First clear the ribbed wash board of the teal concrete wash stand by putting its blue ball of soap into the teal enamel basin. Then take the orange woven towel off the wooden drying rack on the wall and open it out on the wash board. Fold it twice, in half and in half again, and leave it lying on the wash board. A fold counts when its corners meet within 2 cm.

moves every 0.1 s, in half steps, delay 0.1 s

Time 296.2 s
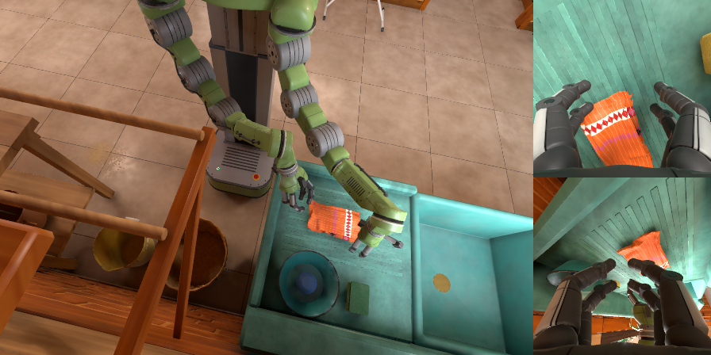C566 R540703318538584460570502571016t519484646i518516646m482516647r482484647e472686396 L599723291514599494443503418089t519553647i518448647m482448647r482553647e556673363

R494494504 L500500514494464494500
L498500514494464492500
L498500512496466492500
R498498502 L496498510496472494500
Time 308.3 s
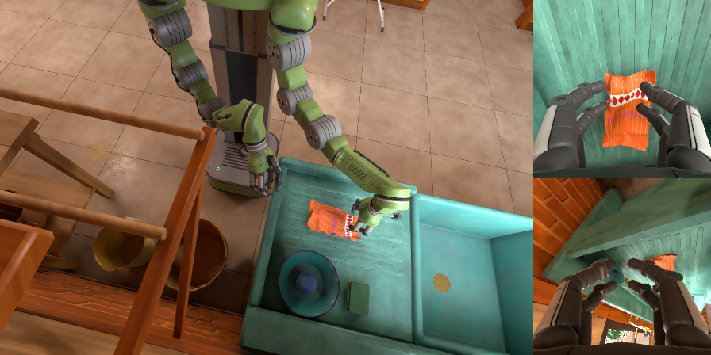C566 R512690325527581448564525572016t519484646i518516646m482516647r482484647e462693402 L594721308500600500472500404047t519532646i518469646m482469647r482531647e556677373

L484506510502502500500
L488514506
L494522502
L496528500
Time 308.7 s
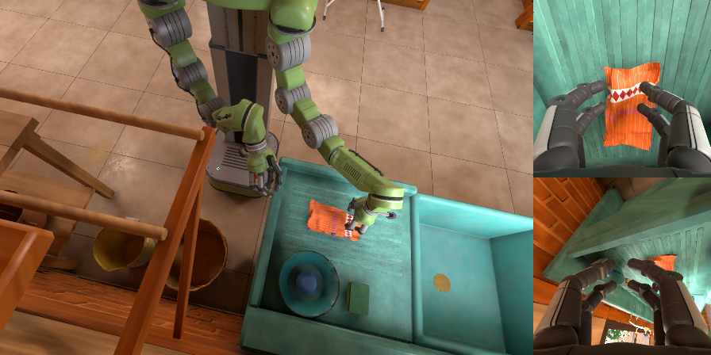C566 R512690325527581448564525572016t519484646i518516646m482516647r482484647e462693402 L592724310500600501471501404047t519532646i518468647m482468647r482532647e554679375

L498526496
L496522496498500500500
L496516494
L496512494
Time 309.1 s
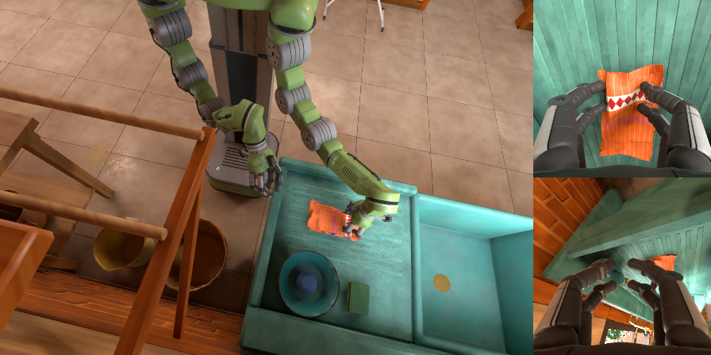C566 R512690325527581448564525572016t519484646i518516646m482516647r482484647e462693402 L591729309500600500471500404047t519532646i518468647m482468647r482532647e554682374

L498508496
L498506500
hold
hold
hold
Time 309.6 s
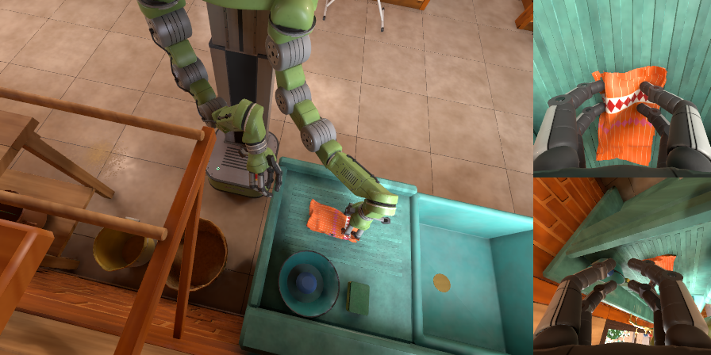C566 R512690325527581448564525572016t519484646i518516646m482516647r482484647e462693402 L591731308500600500471500404048t519532646i518468647m482468647r482531646e554683374

L500502504t500506500i500494500m500494500r500507500
L500502508t500509500i500489500m500491500r500512500
L500502510i500488500r500513500
L500502508i500490500m500496500r500511500
L500502508
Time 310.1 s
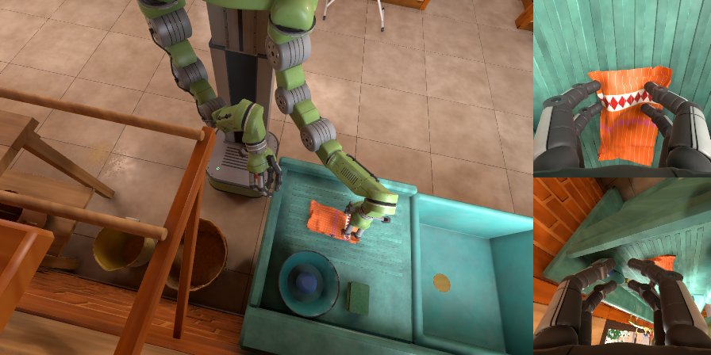C566 R512690325527581448564525572016t519484646i518516646m482516647r482484647e462693402 L591731308500600500471500404063t519539646i518460646m482461647r482540646e554683375

L500502508
L500502508i500498500
Lr500501501
Li500499500m500499500r500500501
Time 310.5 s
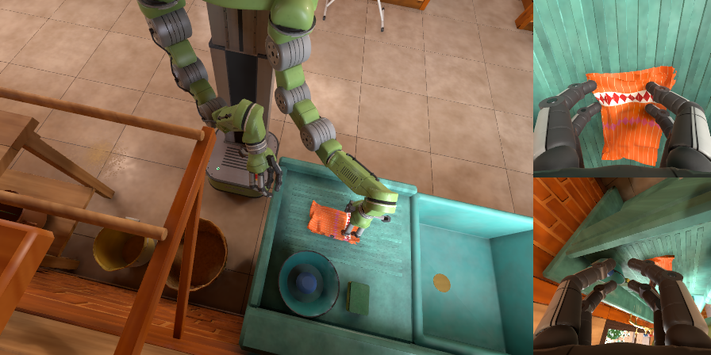C566 R512690325527581448564525572016t519484646i518516646m482516647r482484647e462693402 L592731309500600500471500404068t519540646i518456646m482460647r482545646e554683375

Li500500501r500498501
Lt500497500i500504500m500505499r500496500
L498498504t500493500i500510500m500510499r500490500
L498494504t500490499i500514499m500514498r500485499
L496484504m500510499r500489499
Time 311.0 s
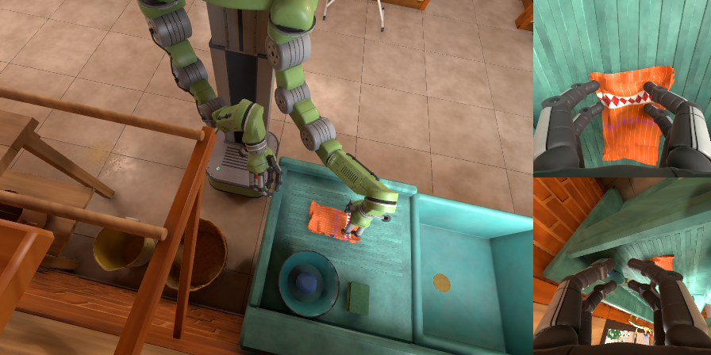C566 R512690325527581448564525572016t519484646i518516646m482516647r482484647e462693402 L592731309500600500471500404057t519536646i518462646m482466646r482540646e554683375

L492470504t500494500m500506500r500493500
L488464504t500496500i500503500r500497500
L486466504t500508501i500492501m500489502r500506501
L488476504t500512501i500489501m500486501r500510501
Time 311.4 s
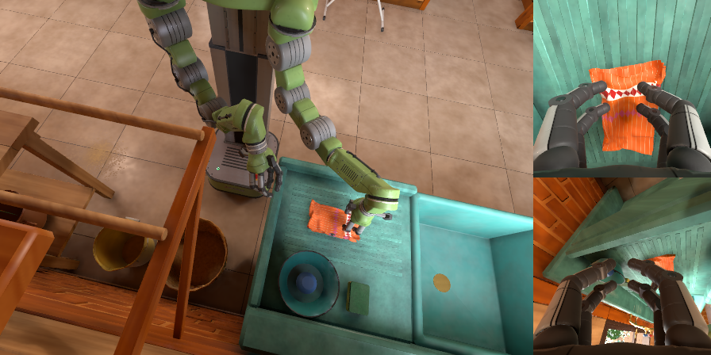C566 R512690325527581448564525572016t519484646i518516646m482516647r482484647e462693402 L590726310500600500471500404041t519528646i518471646m482474645r482530646e553681375

L494488504
Lm500494500r500505500
hold
hold
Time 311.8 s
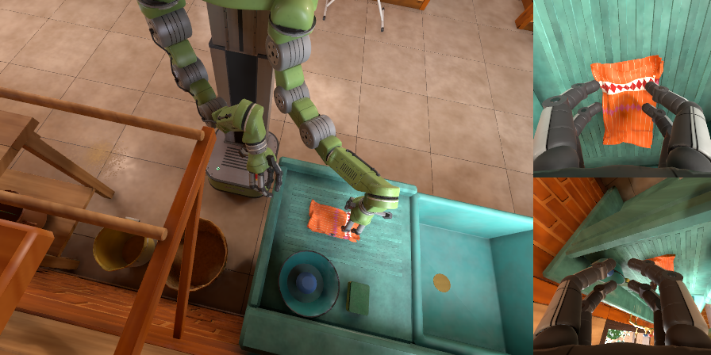C566 R512690325527581448564525572016t519484646i518516646m482516647r482484647e462693402 L589724310500600500471500404063t519540647i518460647m482461647r482540647e553680376

L496494494t500505500i500495500m500495500r500505500
L492492482t500511500i500489500m500489500r500510500
L488490466t500515500i500485500m500484500r500515500
L484488456t500517500i500483500m500482500r500517500
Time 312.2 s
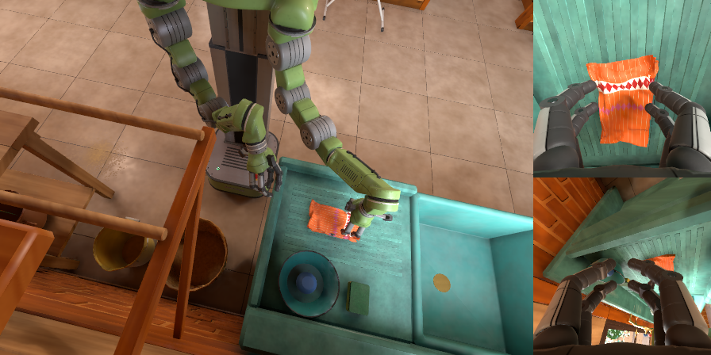C566 R512690325527581448564525572016t519484646i518516646m482516647r482484647e462693402 L588723307500600500471500404079t519548647i518453647m482453647r482547647e553679374

L482488450t500517500i500482500m500482500r500518500
L482488452t500514500i500483499m500484499r500517499
L486488462t500510499
L490490476t500506500i500495500m500495500
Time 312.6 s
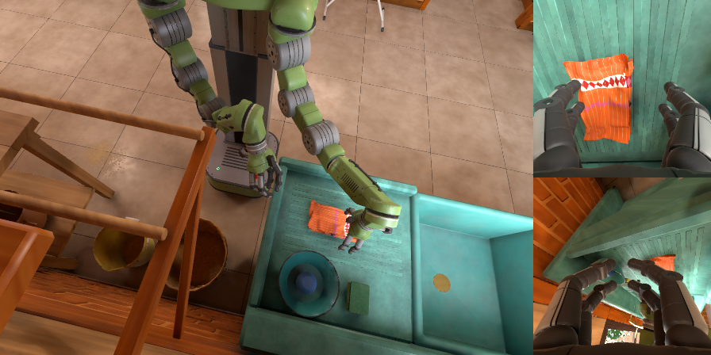C566 R512690324527581448564525572016t519484646i518516646m482516647r482484647e462693402 L585721297500600501471501404122t519569647i518431647m482431647r482569647e553674366

L494494490t500502500i500498500m500498500
hold
hold
hold
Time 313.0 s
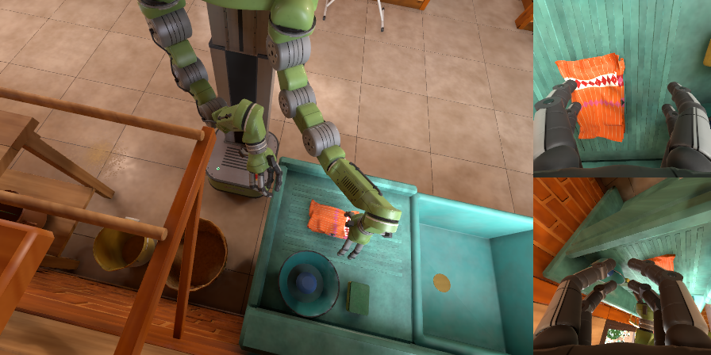C566 R512690325527581448564525572016t519484646i518516646m482516647r482484647e462693402 L584720294500600500471500404126t519572647i518428646m482428647r482572646e553672363

L508502512500498500500
L518506524500496500500
L530510540500494500500
L536514550500492500500
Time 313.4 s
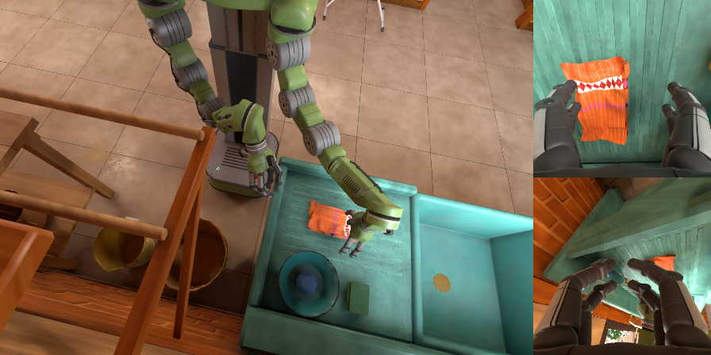C566 R512690324527581448564525572016t519484646i518516646m482516647r482484647e462693402 L587722297500600500473500404126t519572647i518428646m482428647r482572646e553673365

L534520548500492500500
L528524540500492500500
L516530524
L506530510
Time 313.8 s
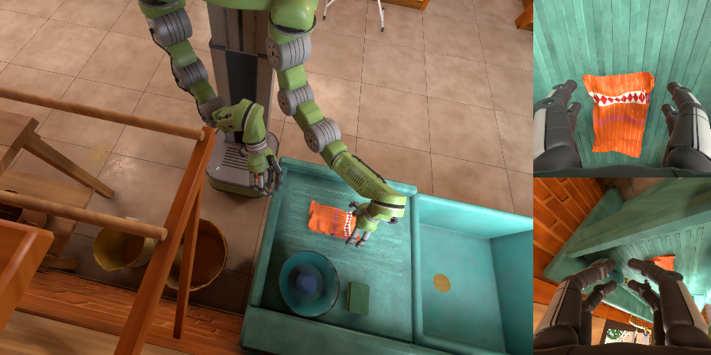C566 R512690325527581448564525572016t519484646i518516646m482516647r482484647e462693402 L594726306500600500478500402126t519572647i518428646m482428647r482572646e556679371

L500524504
L498512502
L498504502
hold
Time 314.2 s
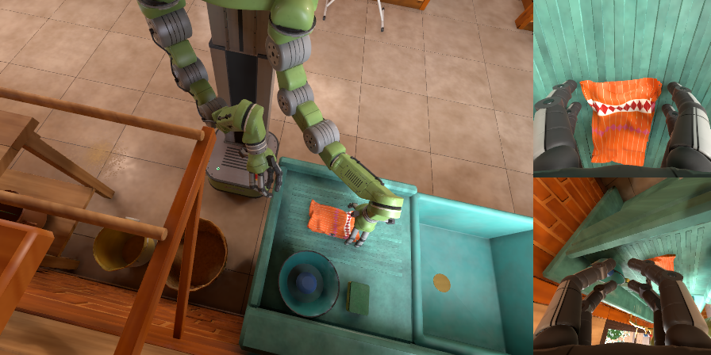C566 R512690324527581448564525572016t519484646i518516646m482516647r482484647e462693402 L594731306500600500478500402126t519572647i518428646m482428647r482572646e556681372

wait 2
Li500503501m500502501r500497501
Lt500497501i500507502m500507502r500493502
Li500507502m500507502
Li500508502m500508502r500494501
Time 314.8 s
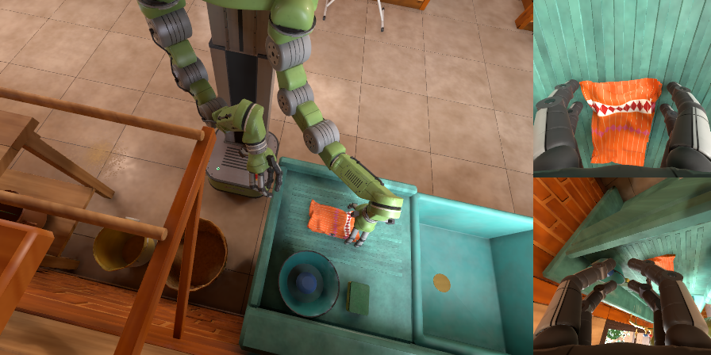C566 R512690325527581448564525572016t519484646i518516646m482516647r482484647e462693402 L594731306500600500478500402122t519571647i518432648m482432648r482568648e556682372

Li500508502m500508502r500496501
Lt500499500i500508502m500508502r500496501
Li500508502m500508502
Lt500498500i500508501m500508501r500498500
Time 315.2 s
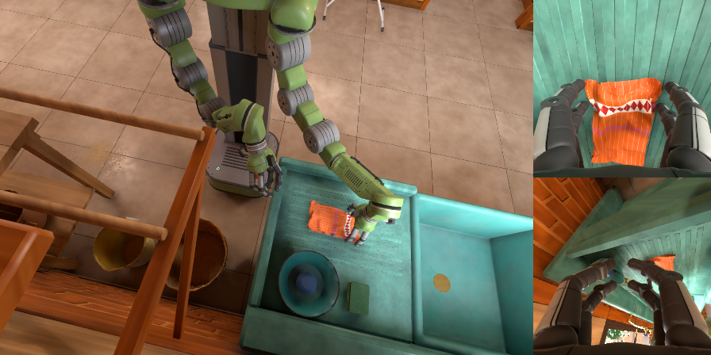C566 R512690325527581448564525572016t519484646i518516646m482516647r482484647e462693402 L594731306500600500478500402113t519569648i518439650m482439650r482562649e556681372

Lt500498500i500508501m500508501r500498500
Lt500497500i500508501m500508501
Lt500497501i500508501m500508501r500498500
Lt500496501
hold
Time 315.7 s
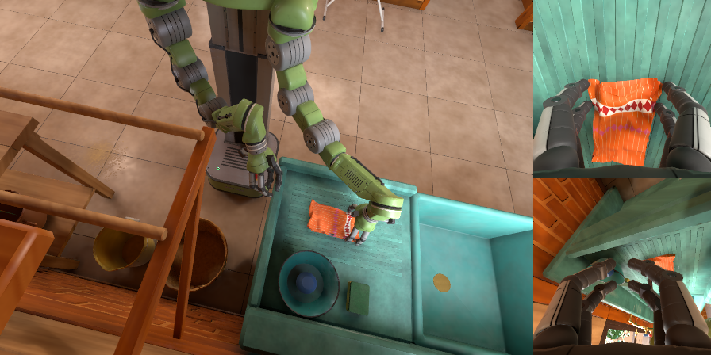C566 R512690325527581448564525572016t519484646i518516646m482516647r482484647e462693402 L594731306500600501479501402104t519565648i518445650m482445650r482560649e556681372

Lt500499500i500501500m500501500r500502499
Lt500498500i500497499m500497499r500498500
hold
Lt500498500i500498499m500498499r500497500
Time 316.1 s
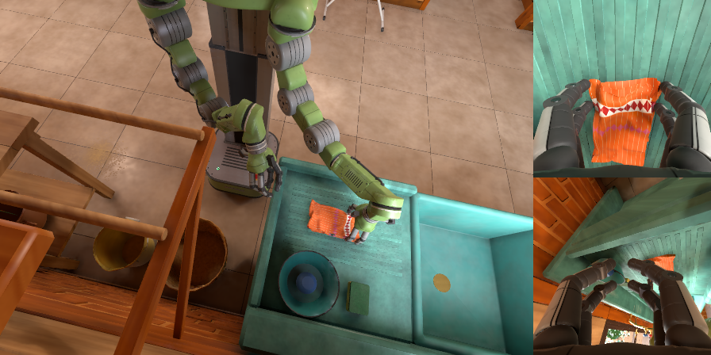C566 R512690325527581448564525572016t519484646i518516646m482516647r482484647e462693402 L594731306500600501478501402100t519561649i518445650m482445650r482559649e556681371

Lt500498500i500500499r500498500
Lm500500499r500498499
Lt500498500i500498499m500498499r500498500
Lr500497499
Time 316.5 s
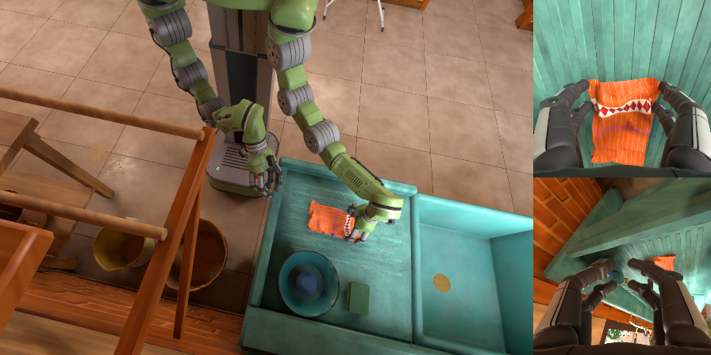C566 R512690325527581448564525572016t519484646i518516646m482516647r482484647e462693402 L594731306500600500478500402098t519559649i518445649m482444649r482555648e556681372

Lt500498500r500497500
Lr500497500
Lt500498500i500498499r500497500
Lr500497500
Lt500498499m500499499r500496500
Lm500498499
Lt500498500
Lt500496500
hold
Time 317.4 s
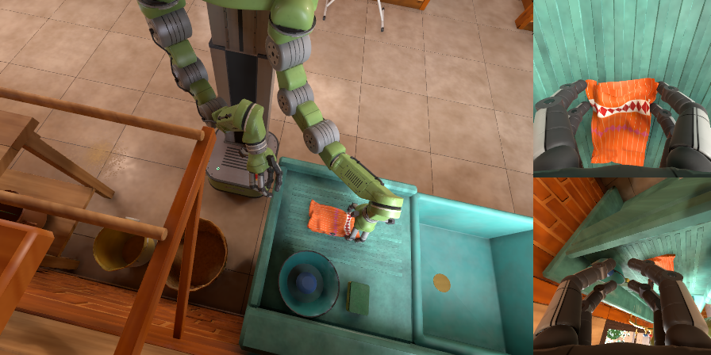C566 R512690325527581448564525572016t519484646i518516646m482516647r482484647e462693402 L594731306500600500478500402096t519554648i518442648m482441648r482550648e556682372

hold
Lt500497500
hold
Lt500498499r500498499
Lt500498499
Lt500498499
L498494502t500497500r500498500
L498488502t500497500
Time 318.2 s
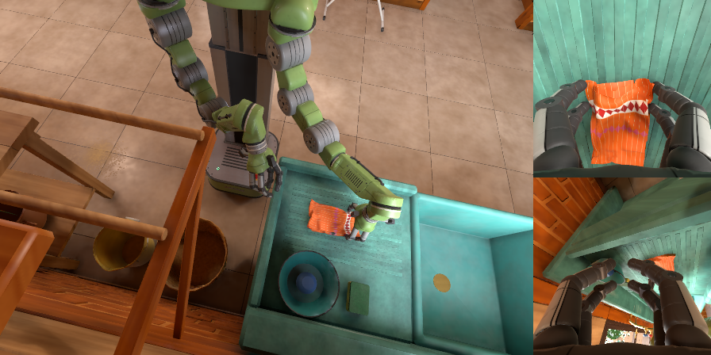C566 R512690325527581448564525572016t519484646i518516646m482516647r482484647e462693402 L594731306500600500478500402089t519547647i518442648m482441648r482548647e556682372

L496482500
L490478498
L484470492
L480468490t500501500
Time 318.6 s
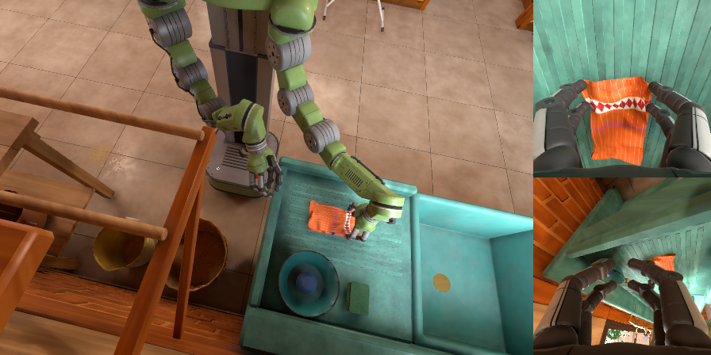C566 R512690325527581448564525572016t519484646i518516646m482516647r482484647e462693402 L594728305500600500479500402087t519545647i518442648m482441648r482547647e556680371

L480472492
L486480496
hold
L498496502
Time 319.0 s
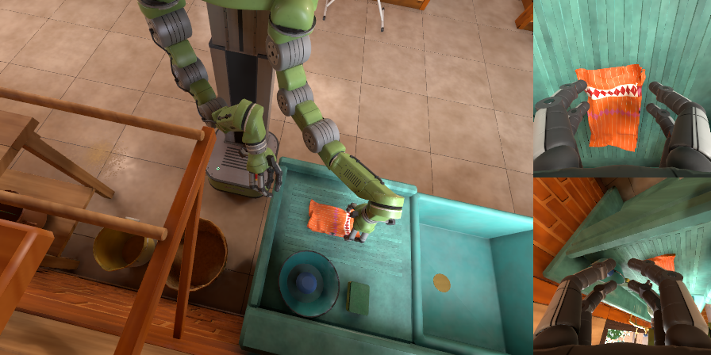C566 R512690325527581448564525572016t519484646i518516646m482516647r482484647e462693402 L590723303500600500478500402087t519545647i518442648m482441648r482547647e554677370

hold
hold
R494496506t500495500i500505500m500505500r500495500 L498486504t500514500i500499499m500500499r500512500
R490492512t500489500i500511500m500511500r500489500 L500472506t500519500i500494499m500494499r500518500
R484488520t500485500i500516500m500516500r500485500 L504450510t500519499i500490499m500491499r500519499
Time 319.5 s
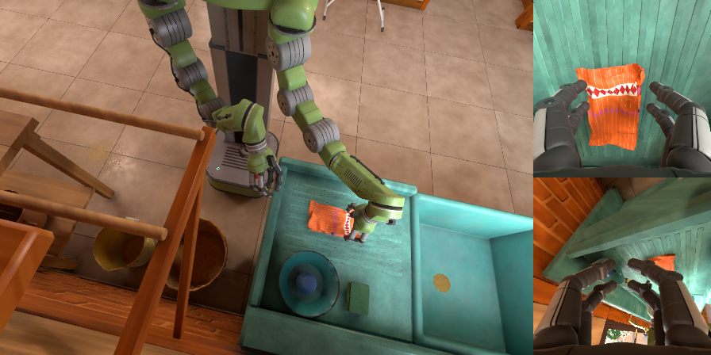C566 R512690325527581448564525572018t519483646i518517646m482517647r482483647e462693402 L590722303500600500478500402091t519549647i518442647m482441647r482549647e554677370

R480484528t500483500i500518500m500518500r500482500 L508432514
R476484532t500483500i500517500m500518500r500482500 L510420518
R476480534t500489500i500512500e496506508 L512418524e508432506
R474480536e496508504 L514416530
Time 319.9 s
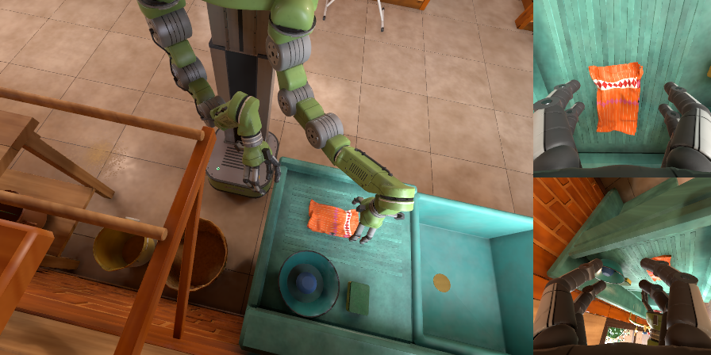C566 R508688330528581448565525572058t519463647i518536646m482536647r482464647e460694404 L592710305500600500478500402119t519568646i518432646m482433646r482567647e556669371

R474480536e494502510 L518416532e506460506
R474482534 L518422532
R474482534 L516432528
R474484532 L510448524
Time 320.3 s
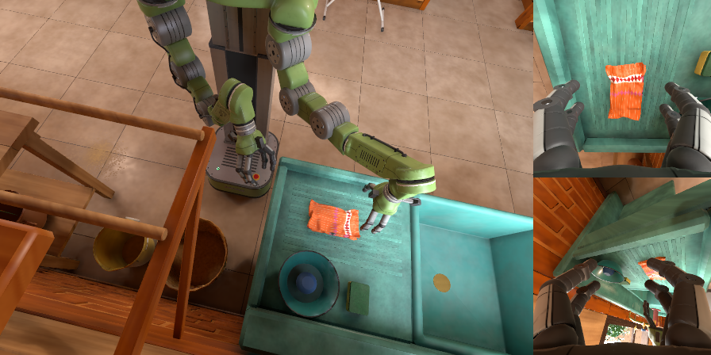C566 R503684337528581448564525572069t519457647i518543646m482543647r482457647e458695407 L596693311500600499478499402120t519568646i518432646m482433646r482568646e557658373

R476484530e494496506 L506464516e502452508
R482488522 L502482508
R490490514 L500492504
R494496508
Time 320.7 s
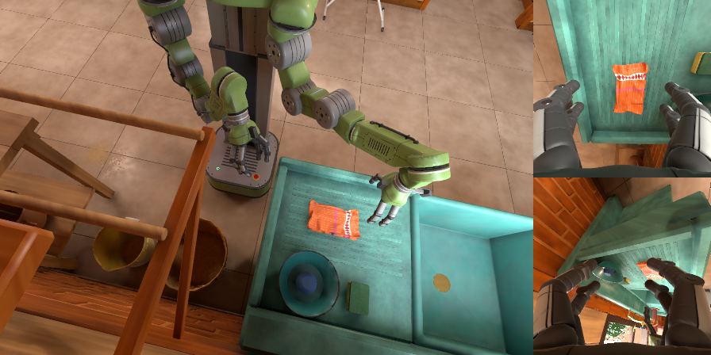C566 R498681342528581448564525572069t519457647i518543646m482543647r482457647e456695409 L598685314500600500478500402120t519568646i518432646m482433646r482568646e558649375

hold
hold
hold
hold
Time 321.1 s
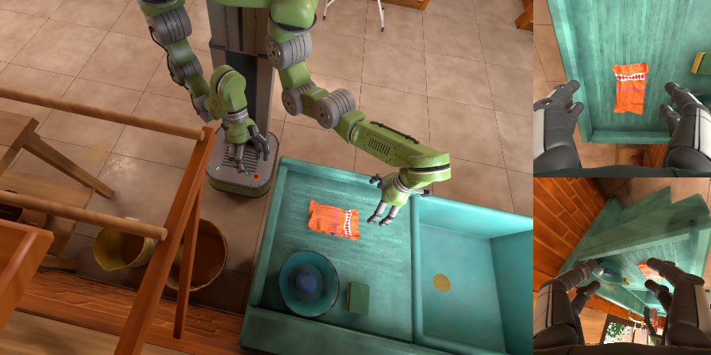C566 R498680343527581448564525572069t519457647i518543646m482543647r482457647e456694410 L598686314500600500478500402120t519568646i518432646m482433646r482568646e558649375

L498498502
hold
hold
hold
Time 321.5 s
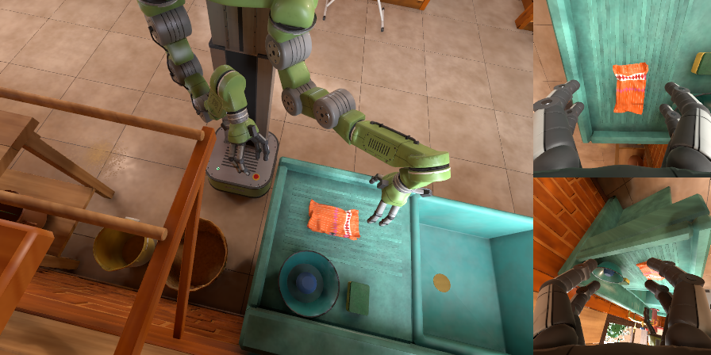C566 R498680343527581448564525572069t519457647i518543646m482543647r482457647e456694410 L598686314500600500478500402120t519568646i518432646m482433646r482568646e558649375

hold
hold
hold
hold
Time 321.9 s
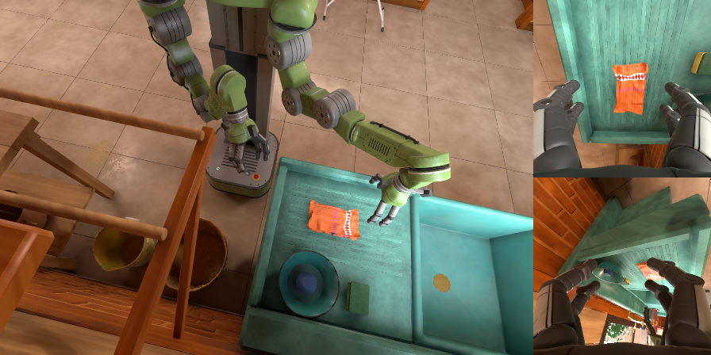C566 R498680343527581448564525572069t519457647i518543646m482543647r482457647e456694410 L598686314500600500478500402120t519568646i518432646m482433646r482568646e558649375

done
